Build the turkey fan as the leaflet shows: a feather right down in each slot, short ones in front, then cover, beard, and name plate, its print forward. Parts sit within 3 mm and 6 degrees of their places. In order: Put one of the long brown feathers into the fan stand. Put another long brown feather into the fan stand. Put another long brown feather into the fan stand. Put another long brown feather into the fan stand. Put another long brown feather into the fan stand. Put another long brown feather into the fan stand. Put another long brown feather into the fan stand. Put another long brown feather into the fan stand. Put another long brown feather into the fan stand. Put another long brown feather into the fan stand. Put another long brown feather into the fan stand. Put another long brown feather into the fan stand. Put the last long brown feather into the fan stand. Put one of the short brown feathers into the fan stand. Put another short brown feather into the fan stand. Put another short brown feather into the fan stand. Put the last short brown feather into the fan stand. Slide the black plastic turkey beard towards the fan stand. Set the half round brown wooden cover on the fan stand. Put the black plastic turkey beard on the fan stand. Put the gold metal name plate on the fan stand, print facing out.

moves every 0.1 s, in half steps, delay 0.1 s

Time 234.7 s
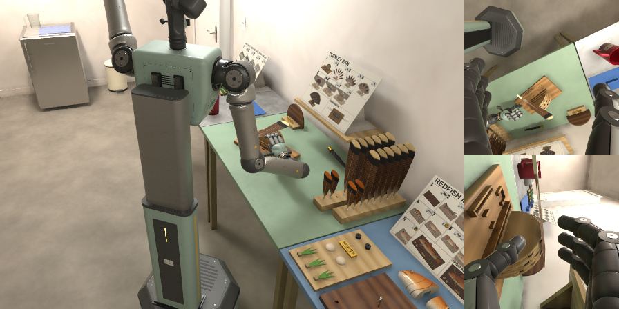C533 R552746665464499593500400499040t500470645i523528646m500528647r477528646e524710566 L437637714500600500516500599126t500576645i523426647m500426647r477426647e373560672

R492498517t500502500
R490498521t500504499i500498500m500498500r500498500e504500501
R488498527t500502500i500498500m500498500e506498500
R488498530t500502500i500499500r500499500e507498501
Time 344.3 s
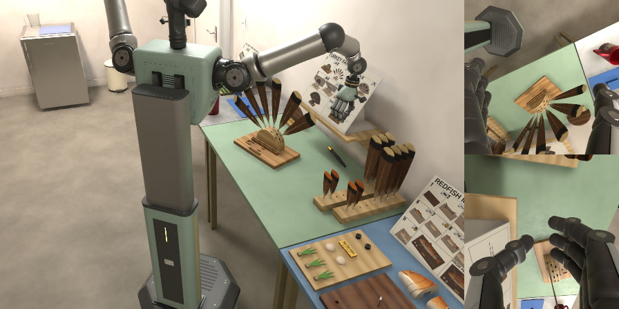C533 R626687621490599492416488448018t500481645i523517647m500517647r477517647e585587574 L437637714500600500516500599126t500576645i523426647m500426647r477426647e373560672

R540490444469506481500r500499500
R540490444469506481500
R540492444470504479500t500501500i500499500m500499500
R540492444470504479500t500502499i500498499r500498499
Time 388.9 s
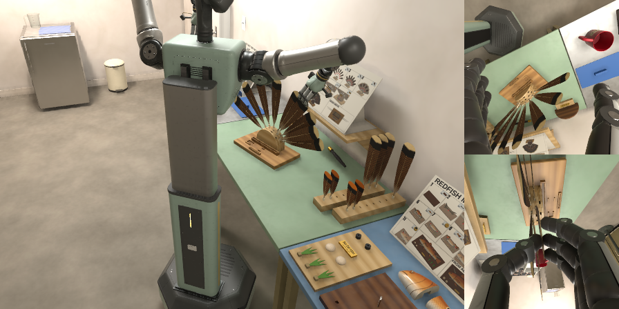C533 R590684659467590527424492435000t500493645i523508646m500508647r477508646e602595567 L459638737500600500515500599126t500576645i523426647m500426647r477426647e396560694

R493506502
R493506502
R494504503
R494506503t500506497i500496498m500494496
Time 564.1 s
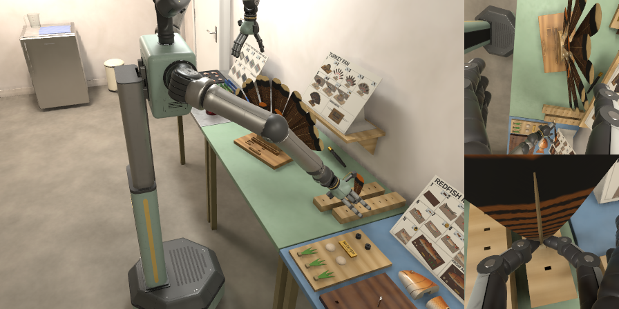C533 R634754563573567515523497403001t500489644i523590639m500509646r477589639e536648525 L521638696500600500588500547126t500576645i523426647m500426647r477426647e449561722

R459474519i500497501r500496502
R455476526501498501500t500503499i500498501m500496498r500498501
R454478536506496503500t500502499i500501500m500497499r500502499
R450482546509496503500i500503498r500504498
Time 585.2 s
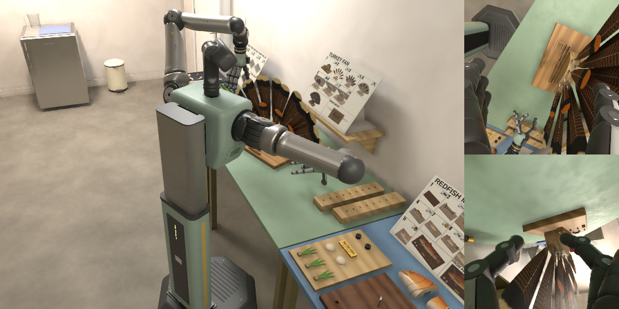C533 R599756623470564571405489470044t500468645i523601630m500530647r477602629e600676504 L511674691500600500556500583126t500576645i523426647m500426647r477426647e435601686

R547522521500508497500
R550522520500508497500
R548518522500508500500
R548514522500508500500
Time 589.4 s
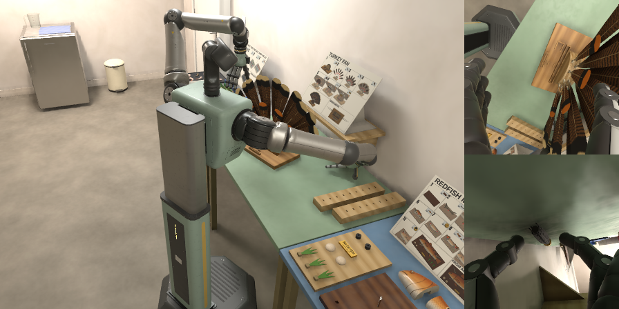C533 R651771656482564575402490485043t500469645i523601630m500530647r477602629e612690552 L511674691500600499556500583126t500576645i523426647m500426647r477426647e434600686

R495498511
R495500511
R496500510
R496498510
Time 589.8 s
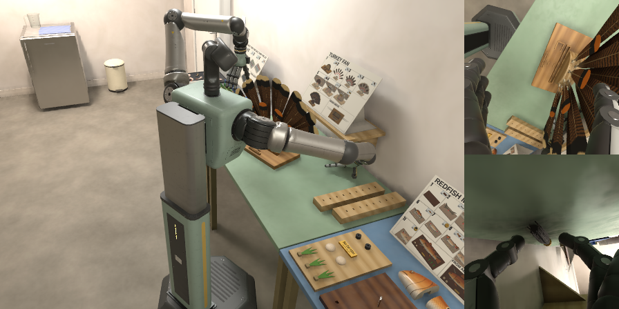C533 R650772658482564575402490485042t500470645i523601630m500529647r477602629e612690554 L511674691500600499556500583126t500576645i523426647m500426647r477426647e434600686

R496498510t500501500m500499500
R495498511
R495500511
R496500510
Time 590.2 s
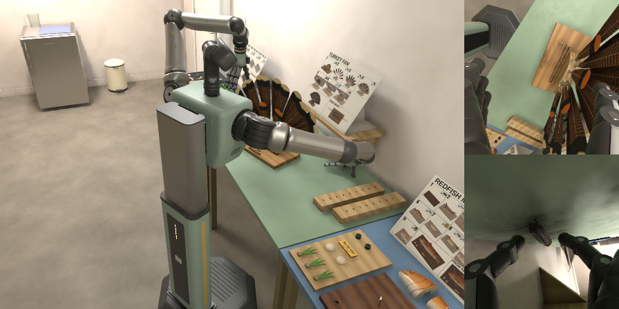C533 R650772661482564575402490485040t500470645i523601630m500528647r477602629e611691557 L511674691500600499556500583126t500576645i523426647m500426647r477426647e434600686

R494500509
R494500509m500499500
R495500511
R495500511
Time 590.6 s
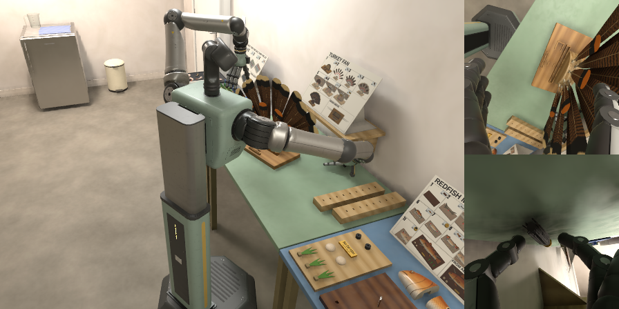C533 R650773663482564575402490485040t500470645i523601630m500528647r477602629e611691559 L511674691500600499556500583126t500576645i523426647m500426647r477426647e434600686

R493500510t500501500
R494500509
R496500507
hold
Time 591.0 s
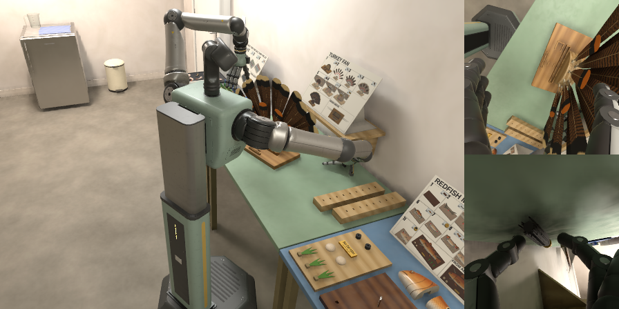C533 R649773665482564575402490485039t500471645i523601630m500527647r477602629e611692561 L511674691500600499556500583126t500576645i523426647m500426647r477426647e434600686

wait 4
R499496499
hold
hold
R497500500t500501500i500501499m500499500
Rt500505500m500495500
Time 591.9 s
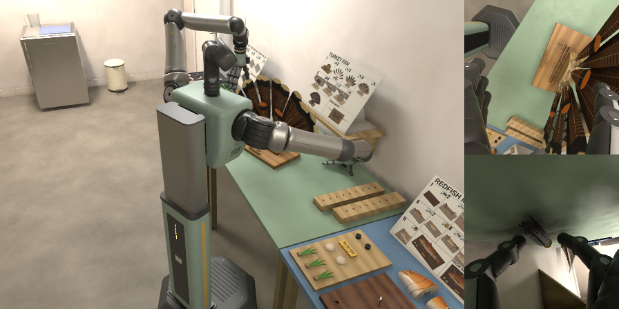C533 R649773666482564575402490485038t500471645i523601630m500527647r477602629e610692562 L511674691500600499556500583126t500576645i523426647m500426647r477426647e434600686

R497500500t500506500
Rt500506500m500495500
Rt500506500m500495500
Rt500506500m500495500
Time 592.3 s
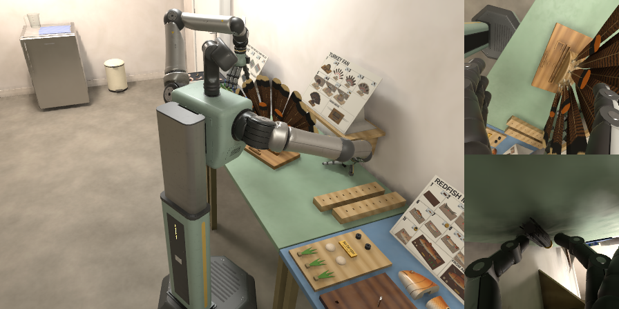C533 R649774666482564575402490485028t500477645i523601631m500522647r477602629e610692562 L511674691500600499556500583126t500576645i523426647m500426647r477426647e434600686

Rt500506500m500495500
Rt500506500m500495500
Rt500506500m500495500
Rt500501499m500498499
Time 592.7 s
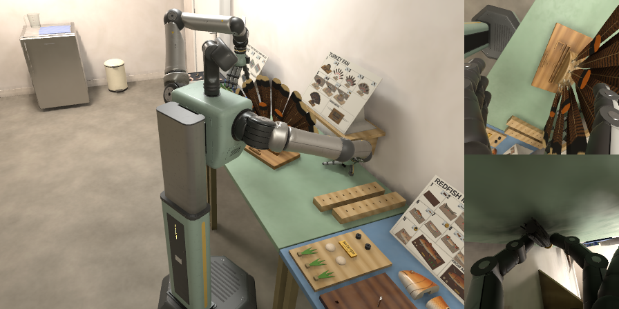C533 R649774666482564575402490485017t500482645i523601631m500518647r477602629e610692562 L511674691500600499556500583126t500576645i523426647m500426647r477426647e434600686

Rt500504498i500501499m500491497r500498502
Rt500508496i500497502m500485494r500496504
Rt500511496i500494505m500483493r500494505
Ri500493505r500494505
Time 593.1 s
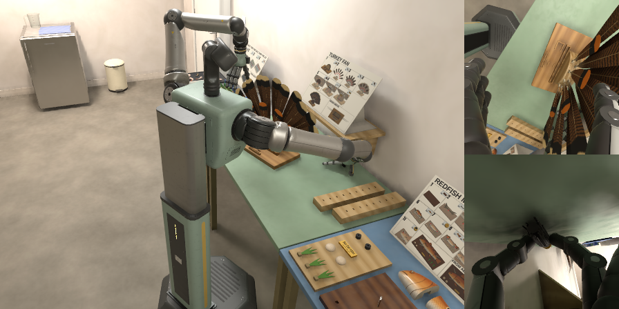C533 R649774666482564575402490485015t500483645i523599632m500516647r477601630e610692562 L511674691500600499556500583126t500576645i523426647m500426647r477426647e434600686

R497498497t500508498i500495504m500488496r500494505
R496496496t500505499i500497502m500493498r500493505
R494494492r500493505
R491492486i500502499m500492497r500496502
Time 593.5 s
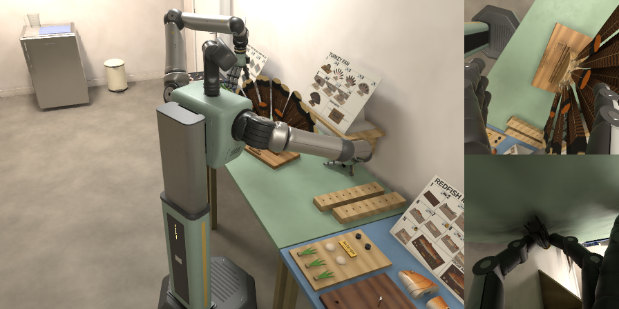C533 R649773666482564575402490485015t500484645i523590639m500516647r477594636e610692561 L511674691500600499556500583126t500576645i523426647m500426647r477426647e434600686

R490492482t500505498r500497502
R487490479r500497502
R484488476r500496502
R481488473r500498501
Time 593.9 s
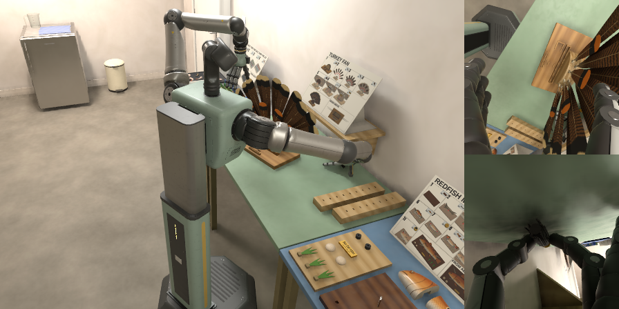C533 R647772662482564575402490485015t500484645i523591639m500517647r477589640e611691556 L511674691500600499556500583126t500576645i523426647m500426647r477426647e434600686

R478490471500498500500e505486466
R471490469r500498501
R464490468500498500500
R458492465
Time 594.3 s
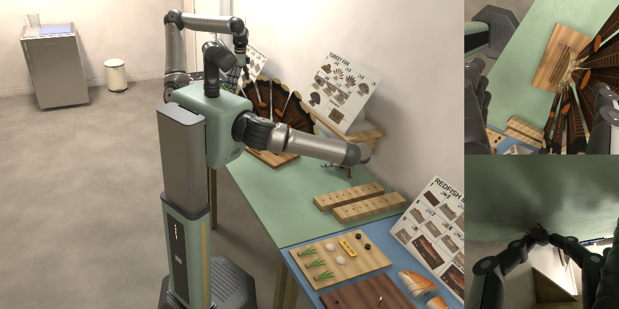C533 R643771656482564575402490485015t500484645i523592638m500517647r477586641e612689547 L511674691500600499556500583126t500576645i523426647m500426647r477426647e434601685

R457496464500498500500
R457496464500496500500
R457494467
R459494468
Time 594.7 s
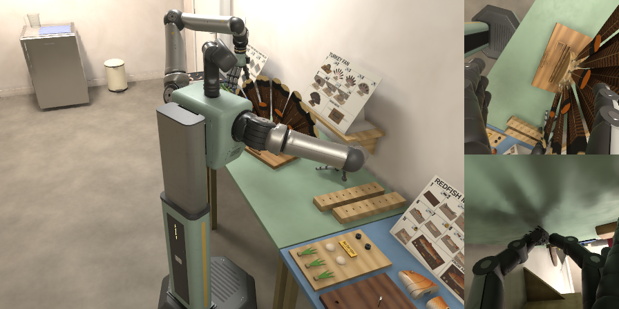C533 R634770649481564574402490483015t500484645i523592638m500516647r477584642e611687536 L511674691500600499556500583126t500576645i523426647m500426647r477426647e435601685

R459496471501498501500
R460496472501496501500
R459496474
R459498477500498500500
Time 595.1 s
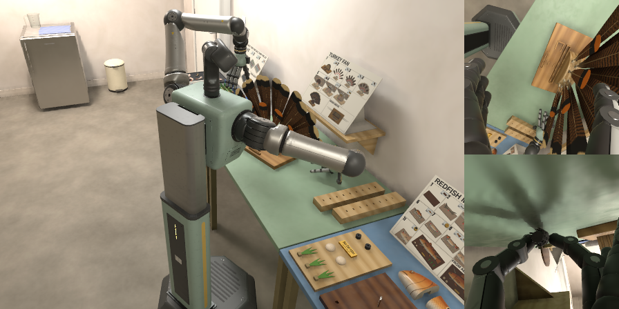C533 R626769642479564574402489482015t500484645i523592638m500516647r477584642e609686527 L511674691500600499556500583126t500576645i523426647m500426647r477426647e435601685

R460500478500498500500
R462498479500496500500
R462498479
R462498479
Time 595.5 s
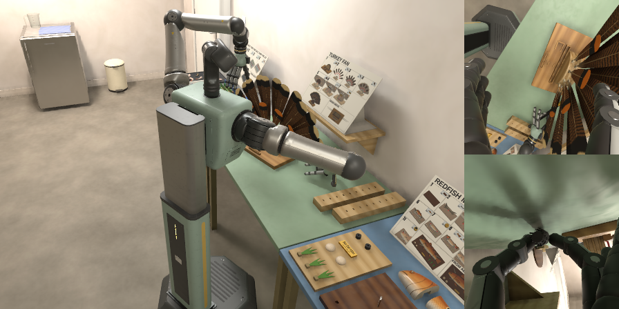C533 R618769637478564574403490480015t500484645i523592638m500516647r477584642e608685521 L511674691500600499556500583126t500576645i523426647m500426647r477426647e435601685

R462498479500498500500
R460498481
R460498481500498500500
R462498479500498500500
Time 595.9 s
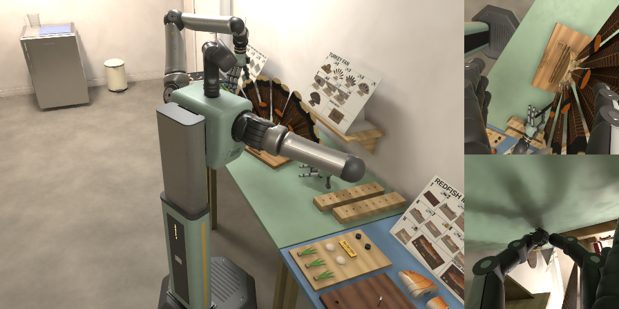C533 R610769633477564573403489479015t500484645i523592638m500516647r477584642e606684516 L511674691500600499556500583126t500576645i523426647m500426647r477426647e435601685

R463498481500496500500
R463498481
R462498482
R463500481500498500500
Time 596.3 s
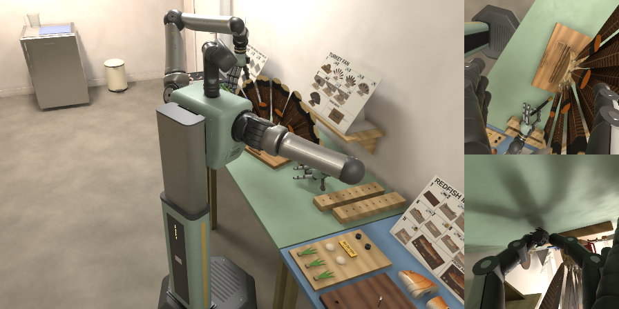C533 R602769629476564573403489477015t500484645i523592638m500516647r477584642e604683512 L511674691500600499556500583126t500576645i523426647m500426647r477426647e435601685

R462500482
R464502485500498500500
R469504486
R473506488
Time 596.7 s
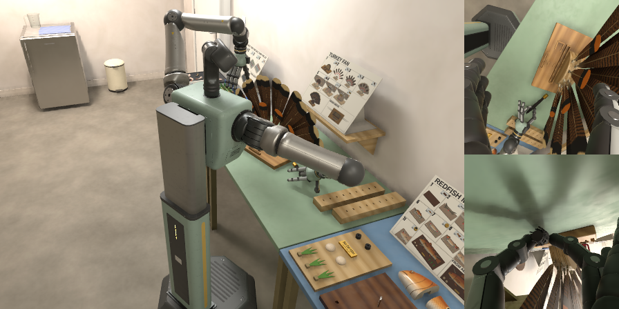C533 R594770625475564573404490476015t500484645i523592638m500516647r477584642e602682508 L511674691500600499556500583126t500576645i523426647m500426647r477426647e435601685

R479508490
R480506495
R482506496
R484506496
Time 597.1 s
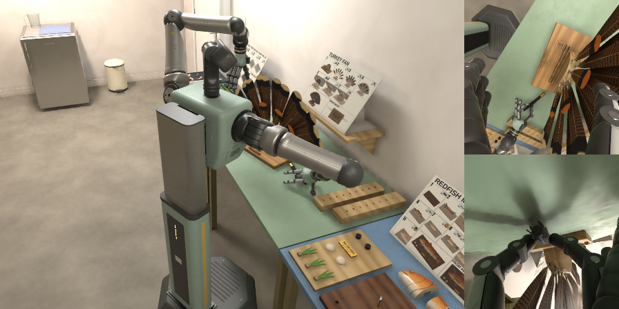C533 R589772623475564573404489476015t500484645i523592638m500516647r477584642e601682507 L511674691500600499556500583126t500576645i523426647m500426647r477426647e435601686

R489504497
hold
hold
hold
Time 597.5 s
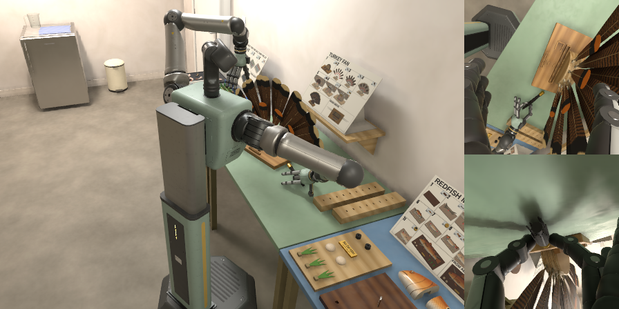C533 R588773623475564572404489476015t500484645i523592638m500516647r477584642e601683507 L511674691500600499556500583126t500576645i523426647m500426647r477426647e435601685

hold
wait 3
R499500501e504496507
R499502501
R497502500
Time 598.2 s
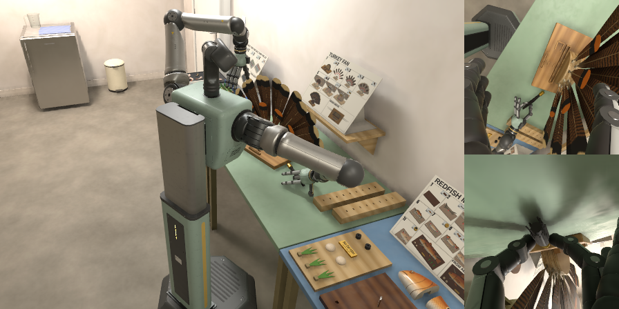C533 R588773623475564573404489476015t500484645i523592638m500516647r477584642e602682508 L511674691500600500556500583126t500576645i523426647m500426647r477426647e435601686

hold
R499500499
R499500499
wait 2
Rt500502499m500496498
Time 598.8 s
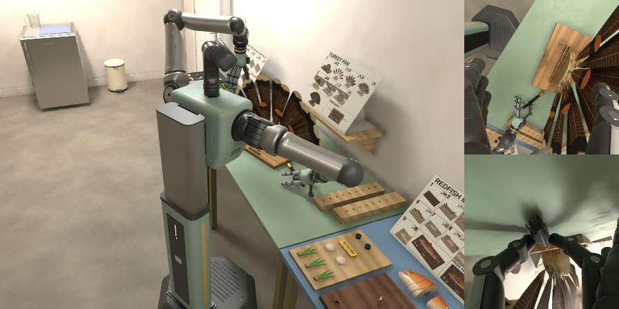C533 R588773623475564573404489476015t500484645i523592638m500516647r477584642e602682508 L511674691500600499556500583126t500576645i523426647m500426647r477426647e435601686

Rt500501500m500500501
Rt500499500m500501500
hold
Rt500498500m500500499
Rm500501500
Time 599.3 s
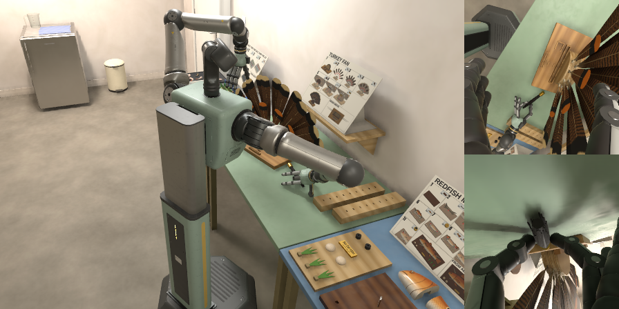C533 R588773623475564573404489476018t500483645i523592638m500518647r477584642e602682508 L511674691500600499556500583126t500576645i523426647m500426647r477426647e435601686

Rt500494500m500505500r500501499
Rt500491500i500506496m500508500r500509494
Ri500507494r500513492
R497498500t500494500i500506495r500514490
